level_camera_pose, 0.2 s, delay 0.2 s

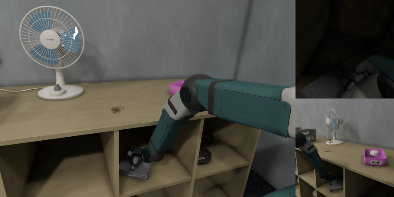R -52 616 752, -43 90 6, 0 -7 100, 48, tips 16 17 125, 21 79 126, 4 80 125. Camera 993, 1 34 94, 100 -4 0
R487654438457590506500493600048t500500500i500500500m500500500

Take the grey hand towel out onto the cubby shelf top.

R487654438457590507500493600043t500504499i500495500m500496500
